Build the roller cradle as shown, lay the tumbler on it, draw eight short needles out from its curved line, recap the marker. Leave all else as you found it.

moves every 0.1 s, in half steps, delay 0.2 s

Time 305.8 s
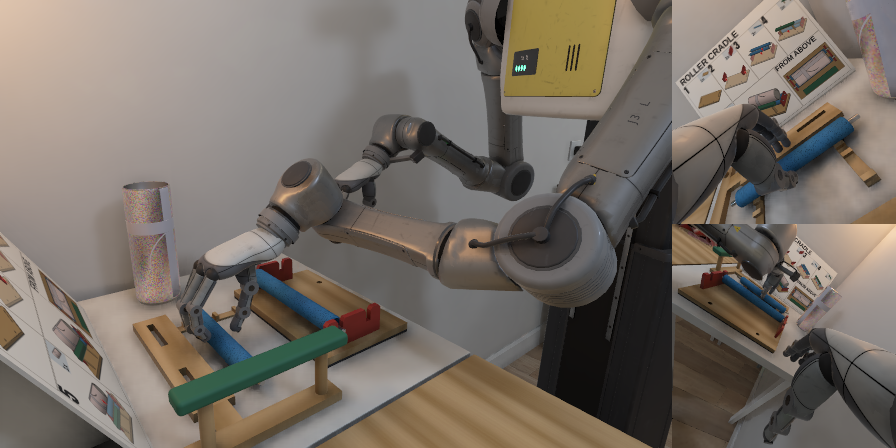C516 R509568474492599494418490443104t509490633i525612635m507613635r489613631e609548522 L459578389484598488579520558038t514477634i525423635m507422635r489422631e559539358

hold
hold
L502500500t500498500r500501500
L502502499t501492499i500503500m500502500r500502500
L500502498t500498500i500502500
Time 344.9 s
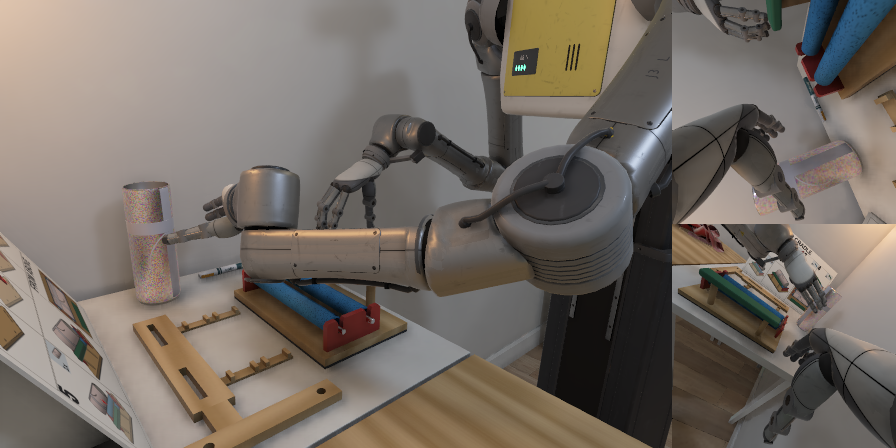C516 R509568474492599494418490443104t509490633i525612635m507613635r489613631e609548522 L442555423411538525474501404103t509510633i525387635m506387635r489387632e550525341

hold
L500498500
L493502502
L484504506
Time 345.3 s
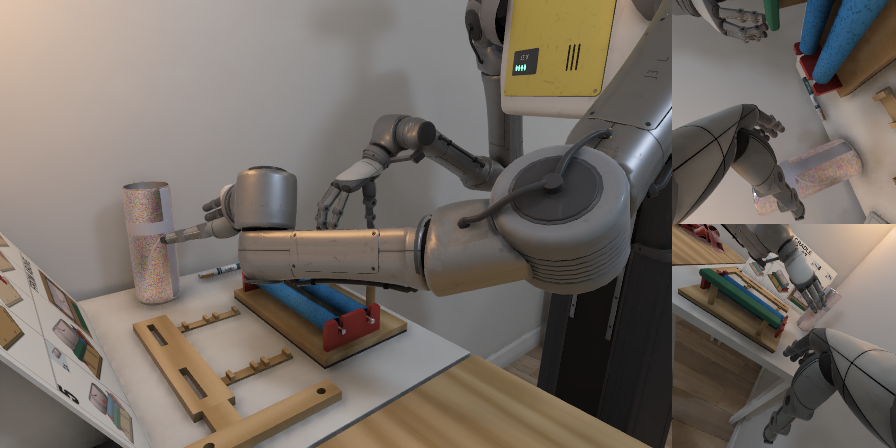C516 R509568474492599494418490443104t509490633i525612635m507613635r489613631e609548522 L442554423411538525473500404103t509510633i525387635m506387635r489387632e550526341

L471510509
L461514509
L458516510
L456516512
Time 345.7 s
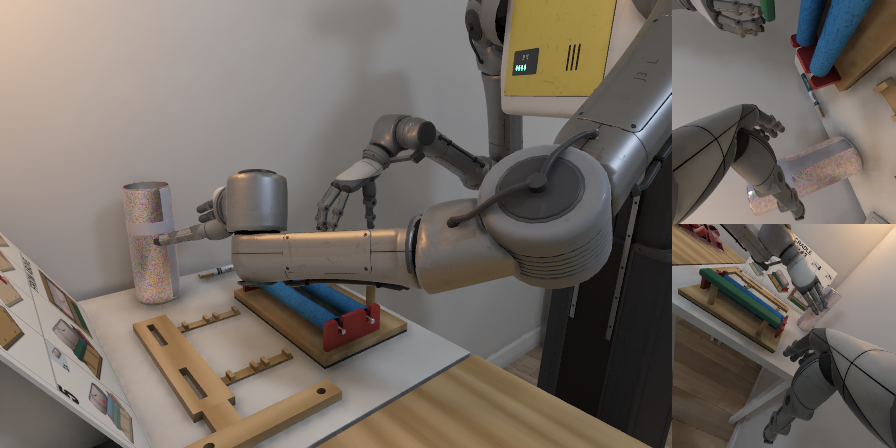C516 R509568474492599494418490443104t509490633i525612635m507613635r489613631e609548522 L438556424411538525473500404103t509510633i525387635m506387635r489387632e547526346

L458516512
L462516511
L469510507498498500500
L480506505
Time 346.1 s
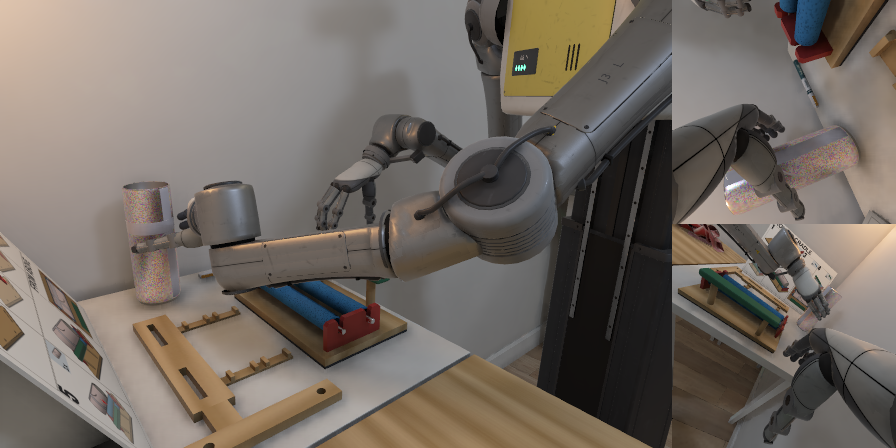C516 R509568474492599494418490443104t509490633i525612635m507613635r489613631e609548522 L428560427411538526472501404103t509510633i525387635m506387635r489387632e542525358

L491500502
hold
L503498497
hold
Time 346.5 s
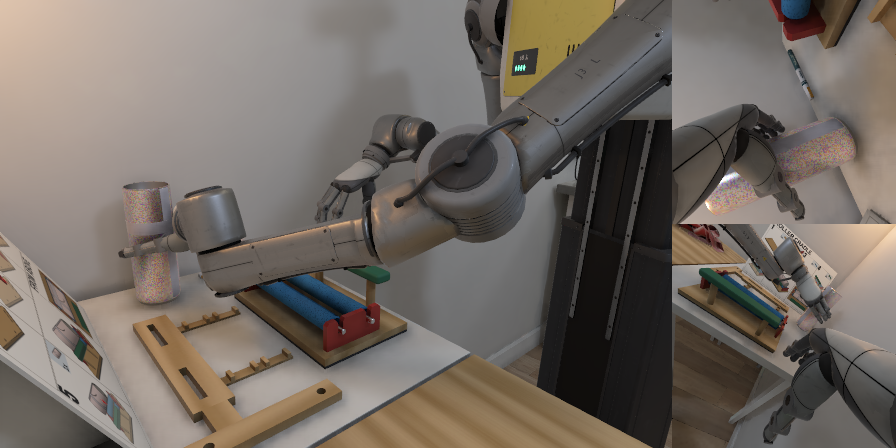C516 R509568475492599494418490443104t509490633i525612635m507613635r489613631e609548522 L423562429411538525473500404103t509510633i525387635m506387635r489387632e538523366

hold
hold
Lt501495501i500506501m500504500r500503500
Lt501493501i500507501m500506500r500505500
Li500506500
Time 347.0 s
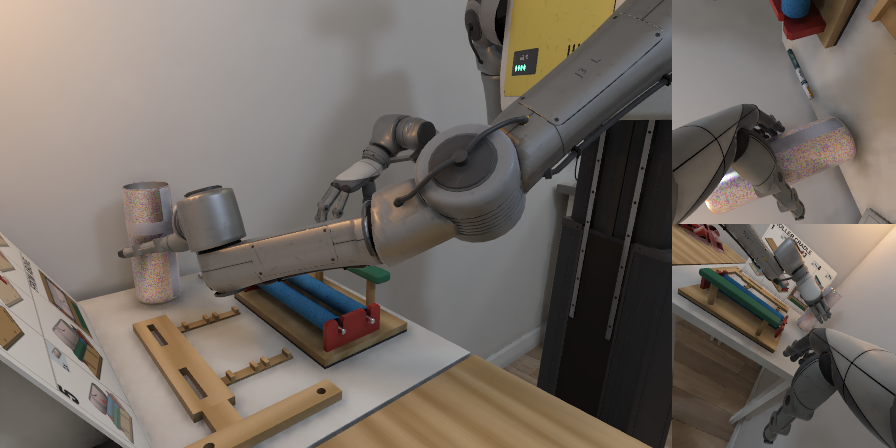C516 R509568475492599494418490443104t509490633i525612635m507613635r489613631e609548522 L423562428411538525473500404103t509510633i525388635m506388635r489387632e538523366

Lt501496500i500504500m500506500r500504500
Lt501497500i500504500m500506500r500504500
Lt501497500i500505500m500505500r500504500
Lt501497500i500504500m500505500r500504500
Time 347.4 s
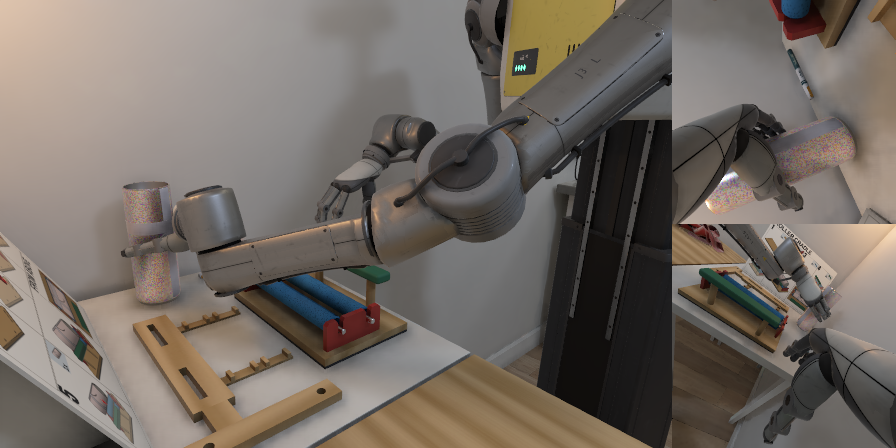C516 R509568475492599494418490443104t509490633i525612635m507613635r489613631e609548522 L423562428411538525473500404090t510502634i525396636m506395635r489393632e538523366

Lt501497500i500504500m500505500r500504500
Lt501497500i500505500m500505500r500504500
Lt501496500m500505500r500505500
Li500499500m501500500r500505500
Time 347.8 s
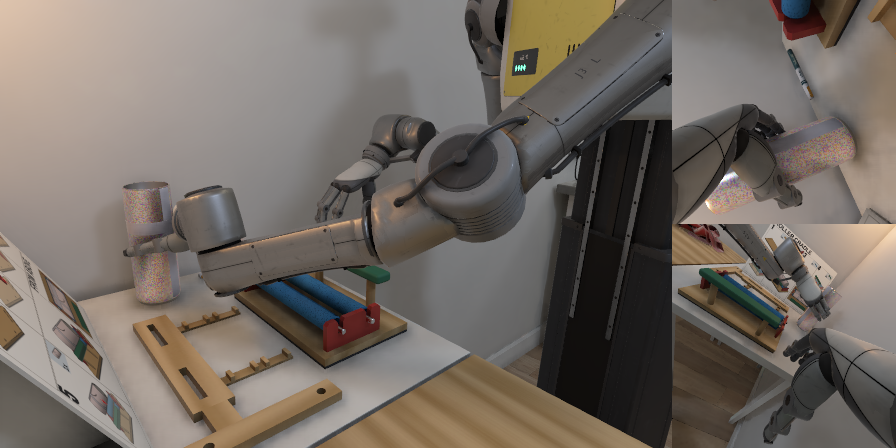C516 R509568475492599494418490443104t509490633i525612635m507613635r489613631e609548522 L423562428411538525473500404079t511498634i525402636m506402635r489398631e538523366

Lt501496500m500499500r500505500
Lt501496500i500498500r500505500
Lt501496500m500499500r500505500
Lt500501500m500501500r499500500
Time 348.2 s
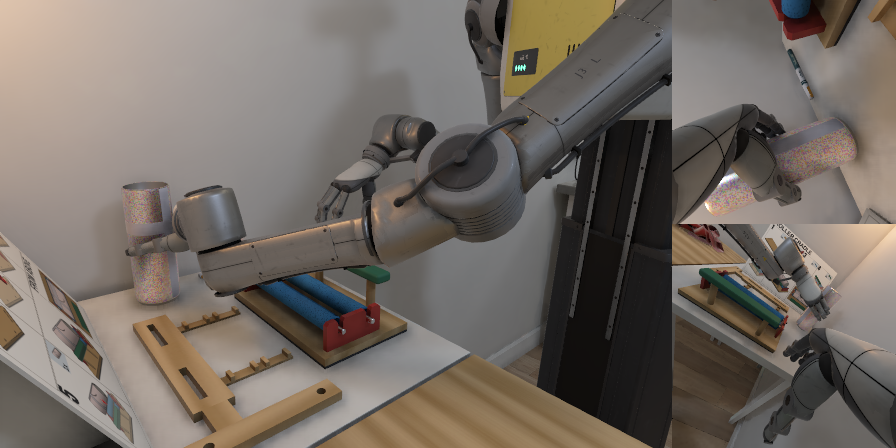C516 R509568475492599494418490443104t509490633i525612635m507613635r489613631e609548522 L423562428411538525473500404074t511494634i525402636m506403635r489404631e538523366

Lt501485499i499509500m500505500r500502500
Lt502468496i499518500m500510499r500504500
Lt503456491i499524499m500513499r500506500
Lt503458491r500507500
Lt504456489i499526497m500516498
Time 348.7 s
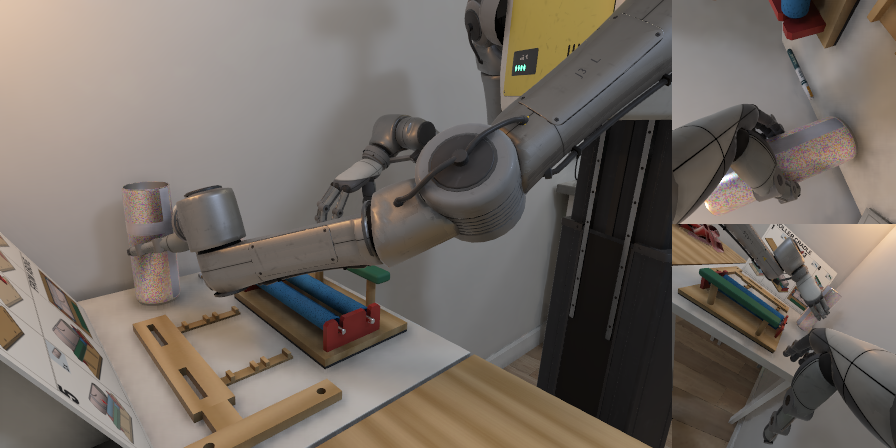C516 R509568474492599494418490443104t509490633i525612635m507613635r489613631e609548522 L423562428411538525473500404068t512490634i525405636m506405635r489405631e538523366

Lt504456490
Lt503457489
Lt504456489i498525497
Lt504456489
Lt504456489
Lt504456489
L505496497t504456489
Lt503456489
Lt503456490
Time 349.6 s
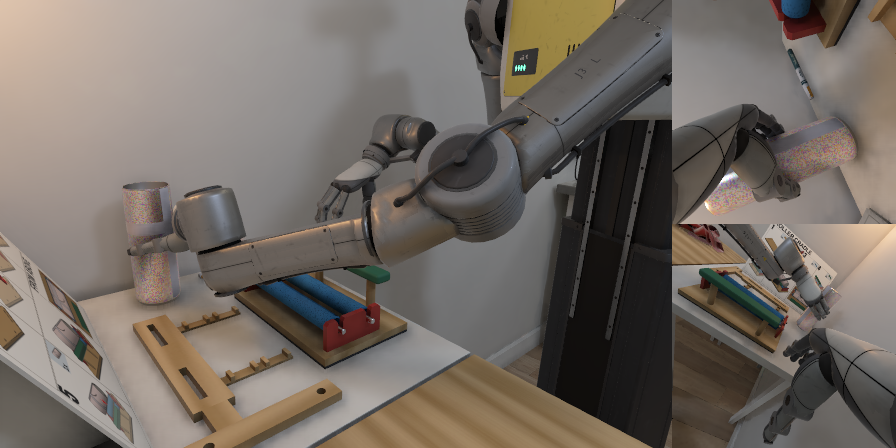C516 R509568475492599494418490443104t509490633i525612635m507613635r489613631e609548522 L423562428411538525473500404068t512490634i525406636m507406635r489406632e538523366

Lt503456490
Lt503456489
L504488499t503456489
L509478498502498499500t503456489
L516464496502496499500t503456489
L523456491505496497500t503456489
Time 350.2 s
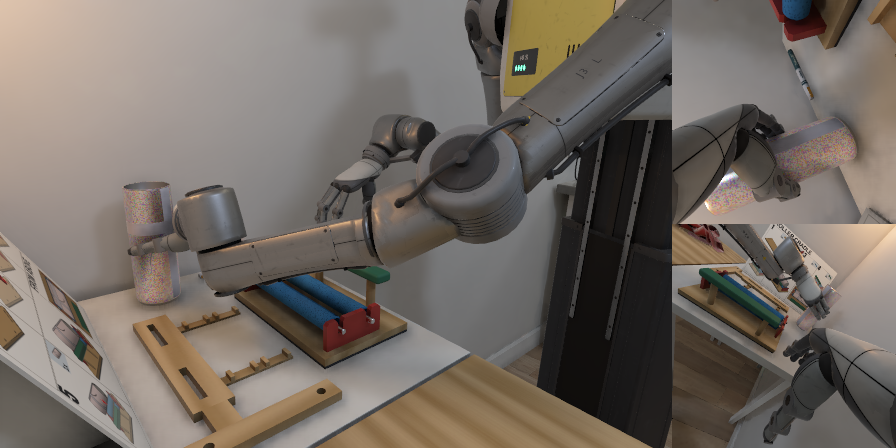C516 R509568475492599494418490443104t509490633i525612635m507613635r489613631e609548522 L423562428411538525473500404068t512490634i525406636m507406635r489406632e538523364

L529448491507494496500t503456489
L531448491508490494500t503456489
L533452492510488492500t503456489
L535460492512488493500t503456489
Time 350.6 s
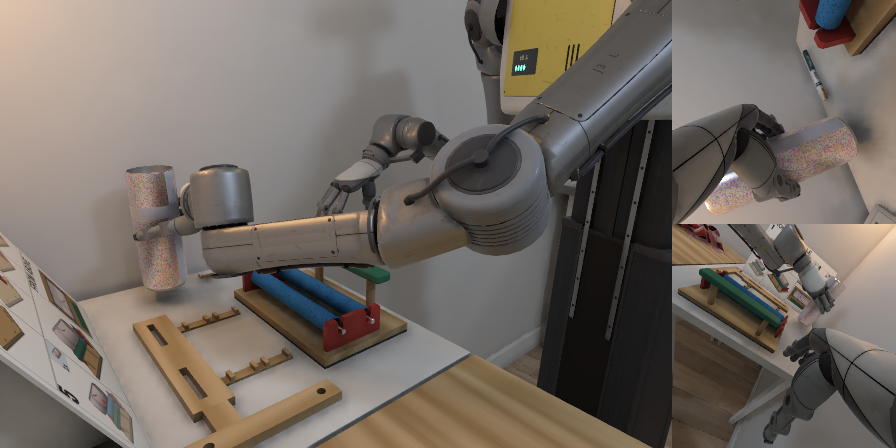C516 R509568474492599494418490443104t509490633i525612635m507613635r489613631e609548522 L427554427411540522478504403068t512490634i525406636m507406635r489406632e540522354

L534468494513486491500t503456489
L532472495513484489500t503456489
L530476495515482487500t503456489
L530478495515482487500t503456489
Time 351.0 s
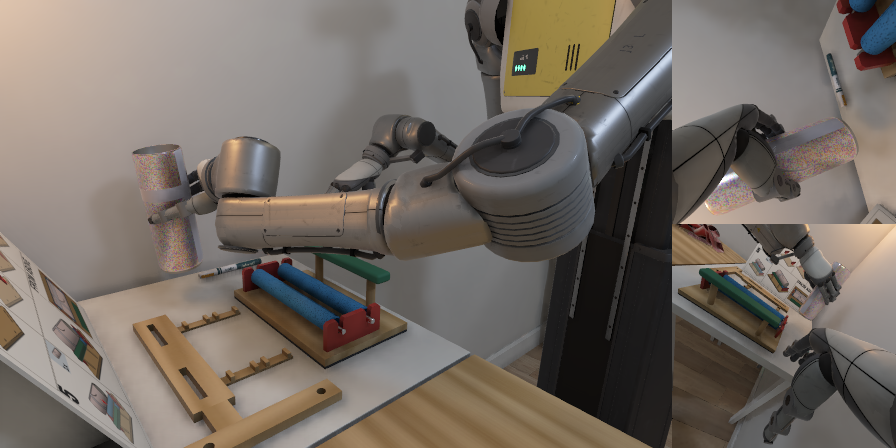C516 R509568474492599494418490443104t509490633i525612635m507613635r489613631e609548522 L434545425412545516489513401068t512490634i525406636m507406635r489406632e541517341

L530478497515482487500t503456489e463406458
L530480495515482487500t503456489e460396470
L529482493515482487500t503456489
L527482492514482487500t503456489
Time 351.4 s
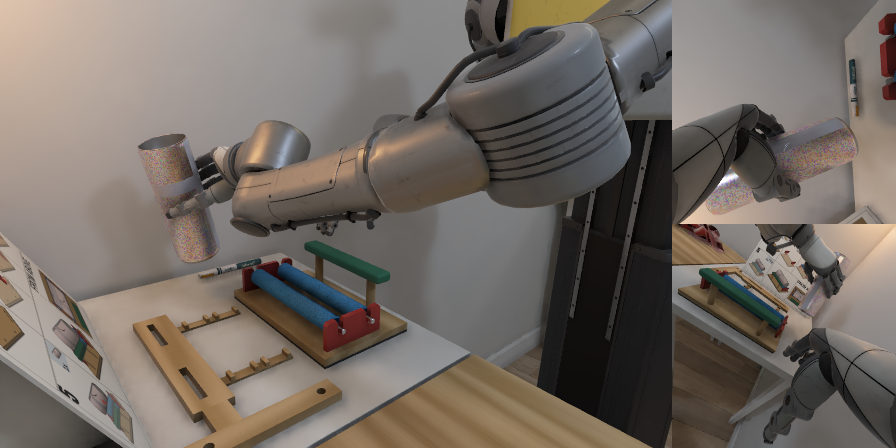C516 R509568474492599494418490443104t509490633i525612635m507613635r489613631e609548522 L440541424415552509505524403068t512490634i525406636m507406635r489406632e536500330

L529484493514482487500t503456489
L529482493514480487500t503456489e492464492
L529482493514480487500t503456489
L528482496514480487500t503456489
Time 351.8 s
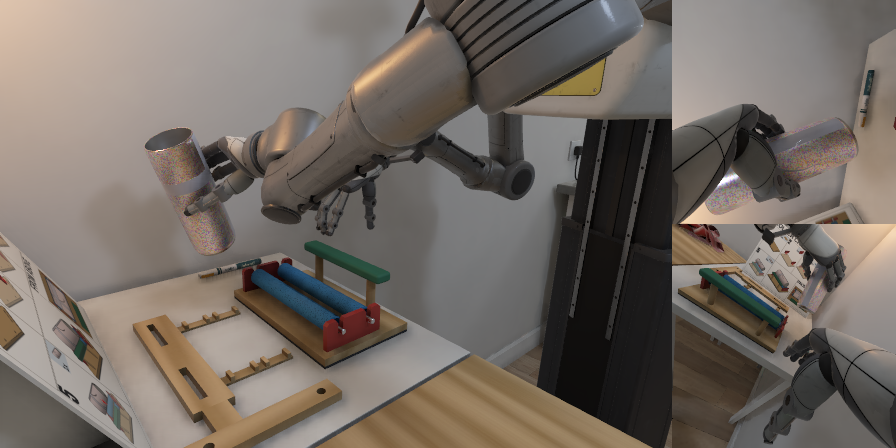C516 R509568474492599494418490443104t509490633i525612635m507613635r489613631e609548522 L446539422420559503521534408067t512490634i525406636m507406635r489406632e531486326

L526484496515480487500t503456489r500507499
L526486494515482487500t503456489e499490496
L526488494514482487500t503456489
L526488496513480489500t503456489r500507500
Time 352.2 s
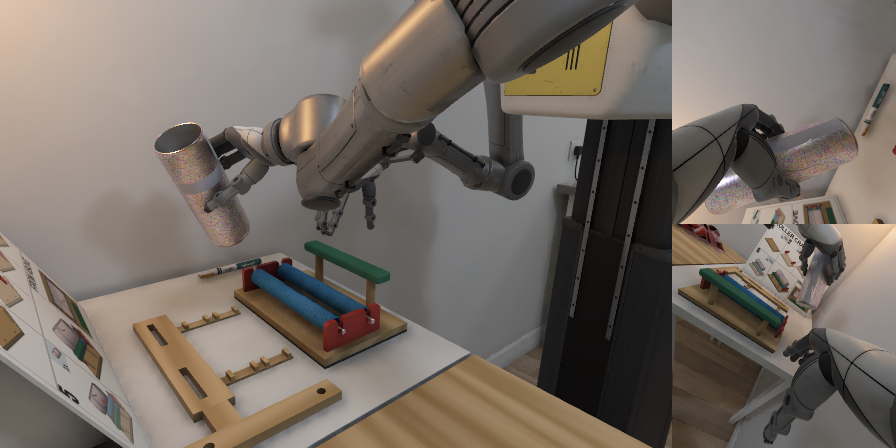C516 R509568474492599494418490443104t509490633i525612635m507613635r489613631e609548522 L451536420426568499539541417067t512490634i525406636m507406635r489406631e531481325

L526490496515480489500t503456489
L526494496515480487500t503456489
L524496496514480487500t503456489
L523496497514480487500t503456489
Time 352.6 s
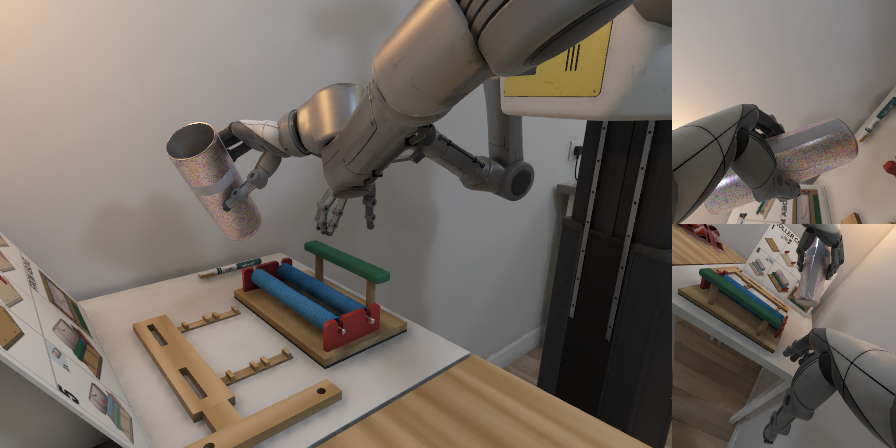C516 R509568474492599494418490443104t509490633i525612635m507613635r489613631e609548522 L457534419434575496554545429067t512490634i525406636m507406635r489406631e531481324

L521496497515480487500t503456489e501506502
L521494497515482489500t503456489
L522494495513482489500t503456489
L524496496514480487500t503456489
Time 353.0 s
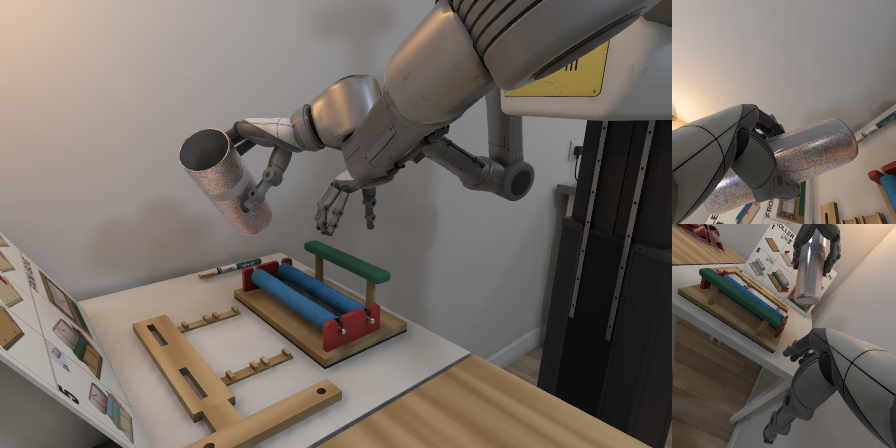C516 R509568474492599494418490443104t509490633i525612635m507613635r489613631e609548522 L461535418443582496569545443067t512490634i525406636m507406635r489407631e532483323

L524494496515480487500t503456489
L523494497515480487500t503456489
L521496497513482489500t503456489e501508502
L519496497511484490500t503456489
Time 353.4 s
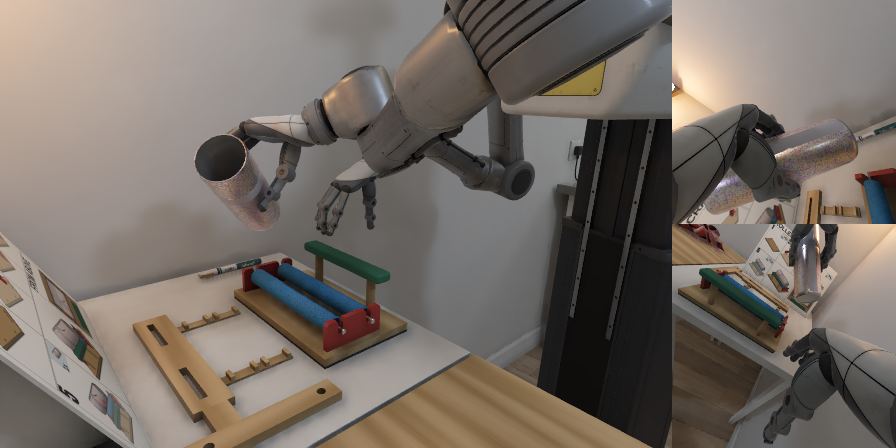C516 R509568474492599494418490443104t509490633i525612635m507613635r489613631e609548522 L466534417451587498580544459067t512490634i525406636m507406635r489407631e533485323

L515496498508488492500t503456489
L511496498505492495500t503456489
L506496499502496499500t503456489
Lt503456489
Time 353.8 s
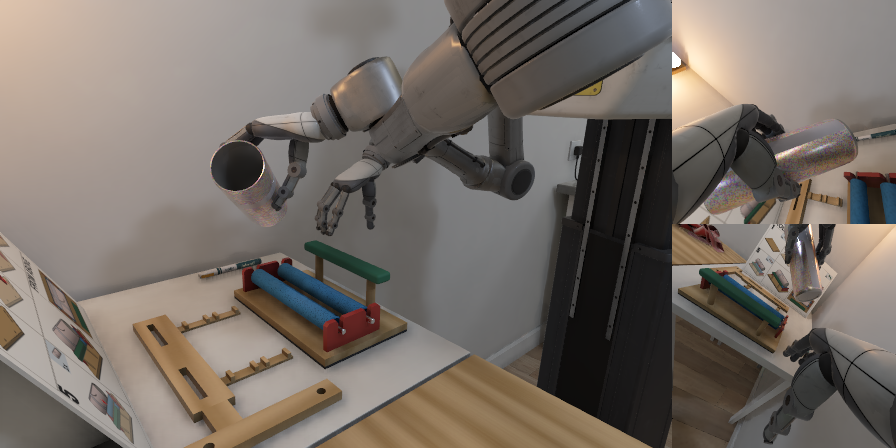C516 R509568474492599494418490443104t509490633i525612635m507613635r489613631e609548522 L470534416459591500588540473067t512490634i525406636m507406635r489407631e534487324

Lt503456489i499524497
Lt503456489
Lt503456489
Lt503455489
Lt503455489
L502496500t503455489
Lt503455489
Lt503455489
Lt503455489
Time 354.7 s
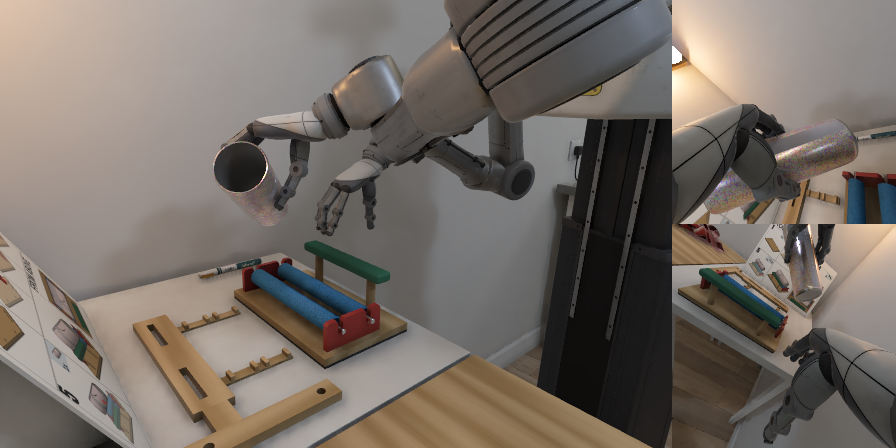C516 R509568474492599494418490443104t509490633i525612635m507613635r489613631e609548522 L470534416460592500589539475067t512490634i525406635m507406635r489407631e534488324

Lt503455489
L504498501502498499500t503455489
L506498499505496497500t503455489
L509498498507492496500t503455489
L511500497510488492500t503455489
L514502495513484489500t503455489
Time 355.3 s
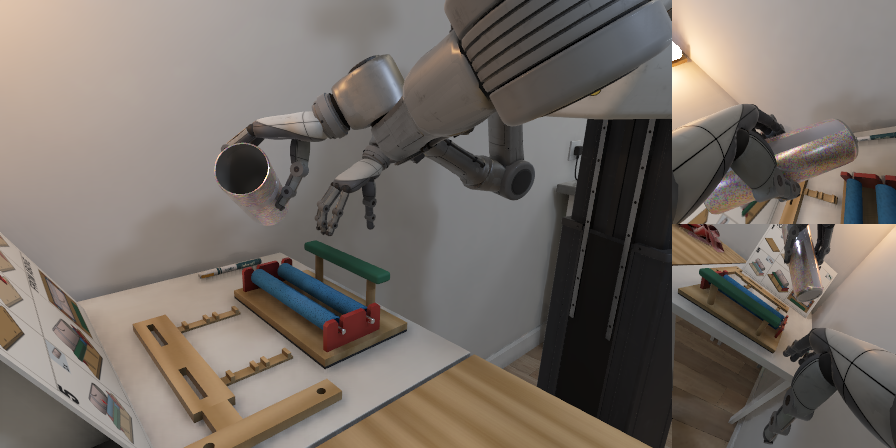C516 R509568474492599494418490443104t509490633i525612635m507613635r489613631e609548522 L471535416461592501590538478067t512490634i525406635m507406635r489407631e534489324

L516502496515482489500t503455489e504512501
L517504496515482489500t503455489
L517504496517480488500t503455489
L517502496517480488500t503455489
